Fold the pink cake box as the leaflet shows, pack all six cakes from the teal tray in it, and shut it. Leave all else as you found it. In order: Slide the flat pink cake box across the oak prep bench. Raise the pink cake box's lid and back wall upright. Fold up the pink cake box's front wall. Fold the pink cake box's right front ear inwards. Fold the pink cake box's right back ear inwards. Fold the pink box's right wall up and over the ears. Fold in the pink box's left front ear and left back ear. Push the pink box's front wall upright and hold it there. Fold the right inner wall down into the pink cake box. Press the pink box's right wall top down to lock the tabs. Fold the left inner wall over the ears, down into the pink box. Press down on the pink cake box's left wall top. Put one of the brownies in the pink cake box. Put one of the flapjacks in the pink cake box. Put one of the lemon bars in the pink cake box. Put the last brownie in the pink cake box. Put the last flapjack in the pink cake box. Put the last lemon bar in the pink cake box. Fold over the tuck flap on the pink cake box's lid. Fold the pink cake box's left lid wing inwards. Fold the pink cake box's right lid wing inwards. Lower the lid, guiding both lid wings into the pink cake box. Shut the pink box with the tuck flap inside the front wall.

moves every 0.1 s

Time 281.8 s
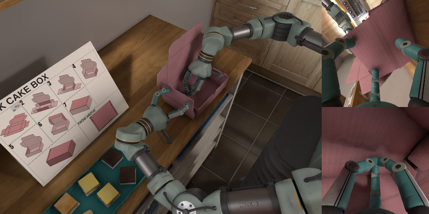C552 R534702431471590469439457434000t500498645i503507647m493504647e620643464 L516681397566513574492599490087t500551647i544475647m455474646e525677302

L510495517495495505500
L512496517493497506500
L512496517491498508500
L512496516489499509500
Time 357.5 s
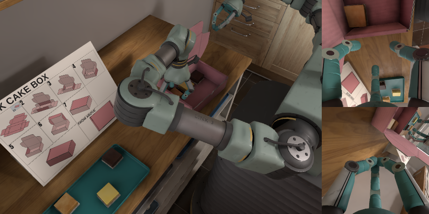C552 R564668496441558445457419460000t500497646i502507647m492504646e661640495 L513675404497600502595503468064t500539647i535480647m465480647e489610339

L470502462499476499500
L470502463499476499500
L471501465499475499500
L470501466500475499500
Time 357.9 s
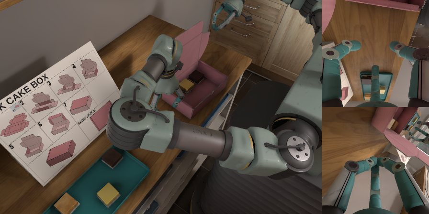C552 R564667496441558445457419460000t500497646i502507647m492504646e661640495 L504676393498600500600502494064t500539647i535480647m465480647e486612326

L469503467500476499500
L468505467500476499500
L467506467500476500500
L467507468500476500500
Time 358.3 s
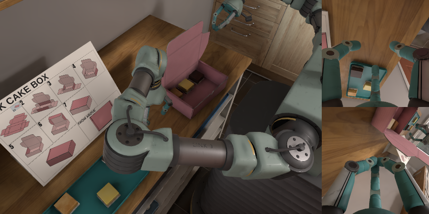C552 R564667496441558445457419460000t500497646i502507647m492504646e661640495 L494678384499600500598501518064t500539647i535480647m465480647e486614313

L466507469500476500500
L466508470500475500500
L466508470500475500500
L467508470500475500500
